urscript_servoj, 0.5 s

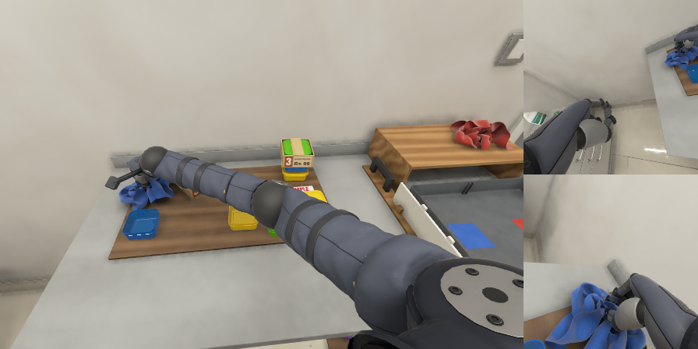R joints 66 8 -59 47 30 -44 30, 793 -62 50, 26 4 -97, 95 18 26, 0, tips 18 38 125, 23 55 127, 1 51 126, -12 47 122, -27 49 109. L joints 74 64 -44 110 70 -95 37, 529 333 276, -3 0 -100, -100 -2 3, 0, tips 33 -78 95, 28 -110 122, 5 -40 64, -10 -37 59, -22 -38 55. Torso joints 661. Base. Head -34 40. Camera 121 -47 562, 63 -43 -64, -56 -83 0
servoj([1.1434, 0.1389, -1.0242, 0.8181, 0.5256, -0.7678, 0.5300]) # right
rq_move(255) # right
set_thumb([0.018, 0.038, 0.125]) # right
set_index([0.023, 0.055, 0.127]) # right
set_middle([0.001, 0.051, 0.126]) # right
set_ring([-0.012, 0.047, 0.122]) # right
set_little([-0.027, 0.049, 0.109]) # right
servoj([1.2852, 1.1118, -0.7707, 1.9119, 1.2142, -1.6502, 0.6491]) # left
rq_move(255) # left
set_thumb([0.033, -0.078, 0.095]) # left
set_index([0.028, -0.110, 0.122]) # left
set_middle([0.005, -0.040, 0.064]) # left
set_ring([-0.010, -0.037, 0.059]) # left
set_little([-0.022, -0.038, 0.055]) # left
set_torso([0.661])
set_base([0.000, 0.000, 0.0000])
set_head([-0.5993, 0.6977])

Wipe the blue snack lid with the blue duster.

servoj([1.0976, 0.2460, -1.0065, 0.9564, 0.5415, -0.7977, 0.5235]) # right
rq_move(254) # right
set_thumb([0.021, 0.078, 0.102]) # right
set_index([0.017, 0.025, 0.112]) # right
set_middle([0.005, 0.038, 0.119]) # right
servoj([1.2852, 1.1095, -0.7720, 1.9086, 1.2125, -1.6496, 0.6477]) # left
set_middle([0.005, -0.040, 0.065]) # left
set_base([0.000, 0.000, 0.0003])
